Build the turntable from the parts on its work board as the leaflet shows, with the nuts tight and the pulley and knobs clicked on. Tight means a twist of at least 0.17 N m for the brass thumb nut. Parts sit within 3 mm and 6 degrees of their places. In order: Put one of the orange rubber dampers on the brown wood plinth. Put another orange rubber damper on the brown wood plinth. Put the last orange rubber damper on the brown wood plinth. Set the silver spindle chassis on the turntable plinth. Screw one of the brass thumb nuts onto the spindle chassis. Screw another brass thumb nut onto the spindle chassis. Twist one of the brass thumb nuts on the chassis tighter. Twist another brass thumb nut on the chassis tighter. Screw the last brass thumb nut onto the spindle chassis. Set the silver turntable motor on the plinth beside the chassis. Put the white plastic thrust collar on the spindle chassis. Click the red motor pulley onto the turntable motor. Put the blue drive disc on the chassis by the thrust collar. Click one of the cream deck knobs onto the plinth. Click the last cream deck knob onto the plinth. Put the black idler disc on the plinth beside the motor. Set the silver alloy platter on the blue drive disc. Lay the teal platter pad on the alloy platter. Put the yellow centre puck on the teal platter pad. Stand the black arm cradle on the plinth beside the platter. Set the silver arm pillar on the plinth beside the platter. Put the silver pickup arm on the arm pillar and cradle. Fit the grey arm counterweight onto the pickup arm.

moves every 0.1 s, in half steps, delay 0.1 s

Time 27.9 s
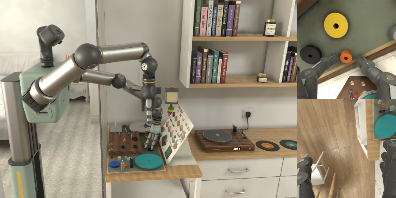C518 R504625570500600500496500600126t500425645i523574647m500574647r477574647e443550528 L519731701498600496549505587029t500527645i523404635m500480646r477405635e454621705

L497500500t500502501
Lt500498500i500493494m500502500r500493494
L496500501t500494500m500504500
Lt500490500
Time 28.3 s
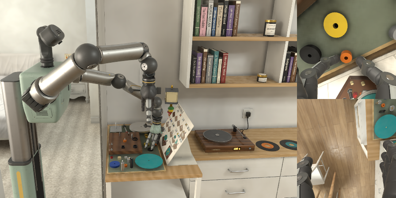C518 R504625570500600500496500600126t500425645i523574647m500574647r477574647e443550528 L519731701498600496549504587027t500526645i523401632m500481646r477402633e454622705

Lt500493500m500501500
Lt500496499i500501501m500505499r500501501
Lt500495498i500506505m500509497r500506505
hold
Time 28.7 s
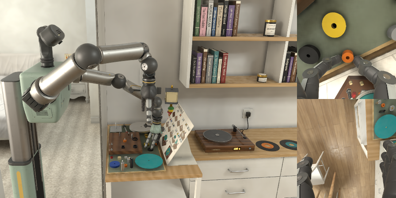C518 R504625570500600500496500600126t500425645i523574647m500574647r477574647e443550528 L519731701498600496549504587018t500521645i523398630m500485646r477399630e454621705

L495500497i500506505r500506505
Lt500496499i500506505m500504499r500506505
Li500507505r500507505
Li500507505
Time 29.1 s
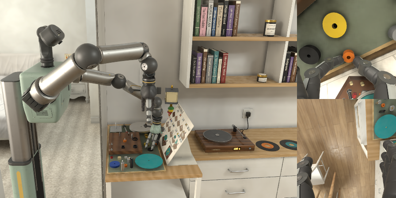C518 R504625570500600500496500600126t500425645i523574647m500574647r477574647e443550528 L519731701498600496549504587014t500520644i523406636m500488645r477406636e454622705

Lr500502502
Li500504502r500503502
Lt500498499i500501500m500502499r500501501
Lt500499500i500498498m500501500r500500499
L494498499t500501500m500499500r500499499
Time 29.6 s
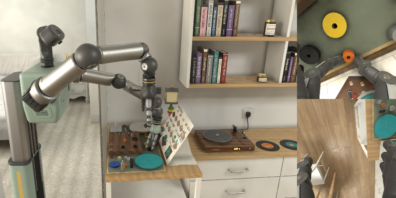C518 R504625570500600500496500600126t500425645i523574647m500574647r477574647e443550528 L519731701498600496549504587015t500520644i523413641m500488645r477411640e454622705

Lt500501500m500499500
Lt500502500i500499500m500499500
Lm500499500
Lt500504500m500497500
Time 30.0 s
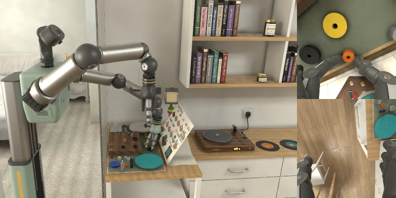C518 R504625570500600500496500600126t500425645i523574647m500574647r477574647e443550528 L519731701498600496549505587017t500521644i523410638m500486645r477410639e454621705

Lt500505500
hold
Lt500504501
L497496502
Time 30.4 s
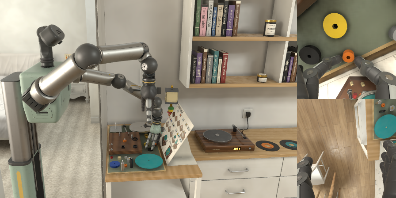C518 R504625570500600500496500600126t500425645i523574647m500574647r477574647e443550528 L519731701498600496549505587023t500525644i523410639m500484646r477410639e454622705

L498494507t500503501
L498496507t500501500i500499499r500499500
Lt500499500i500496497m500497500r500496497
L496500498t500497500i500495496m500496500r500495497
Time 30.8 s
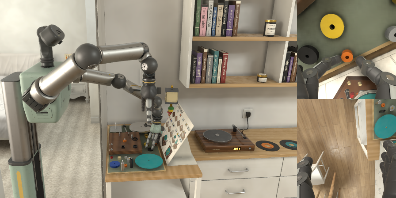C518 R504625570500600500496500600126t500425645i523574647m500574647r477574647e443550528 L519731702498600496549505587025t500527645i523409639m500483646r477409638e454621705

Lt500499500i500489491m500500501r500490491
Lt500496500m500503501
Lt500496500m500503501
Lt500496500m500504500
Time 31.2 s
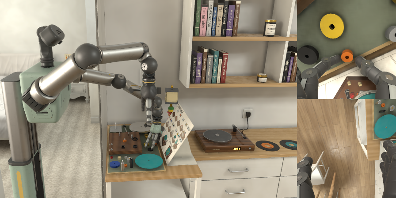C518 R504625570500600500496500600126t500425645i523574647m500574647r477574647e443550528 L519731702498600496549505587024t500525645i523400631m500483646r477403634e454622705

Lt500496500
Lt500496500
Lt500496500
Lt500495500
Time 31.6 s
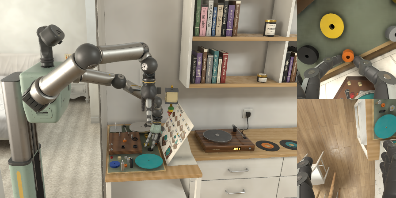C518 R504625570500600500496500600126t500425645i523574647m500574647r477574647e443550528 L519731702498600496549505587017t500521645i523398629m500486646r477402633e454622705

Lt500499500m500501500
Lt500496499i500502502m500506498r500497497
Lt500495498i500504504m500509497r500501500
Li500506505m500507498r500502502
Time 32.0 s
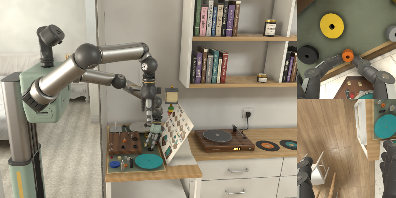C518 R504625570500600500496500600126t500425645i523574647m500574647r477574647e443550528 L519731702498600496549505587015t500519645i523399630m500487646r477403634e454622705

Lt500497499i500506505m500503499r500501501
Li500506505
Li500506504
Li500503502m500504499r500499499
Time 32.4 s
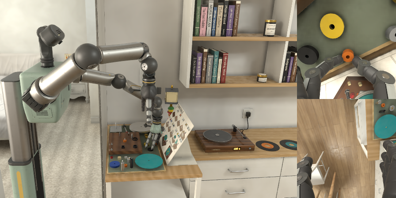C518 R504625570500600500496500600126t500425645i523574647m500574647r477574647e443550528 L519731702498600496549505587014t500519645i523405636m500487646r477405636e454622705

hold
L493498498i500501500
hold
hold
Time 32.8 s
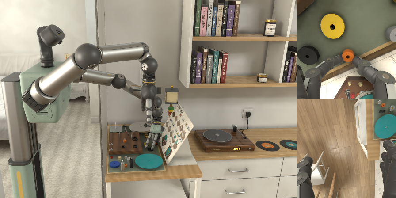C518 R504625570500600500496500600126t500425645i523574647m500574647r477574647e443550528 L519731702498600496549505587014t500519645i523409638m500487646r477407637e454622705

hold
Lt500499499m500502499r500498499
L496498501t500501500m500501500r500499500
Lm500499500
Lt500501500m500499500
Lt500501500m500499500
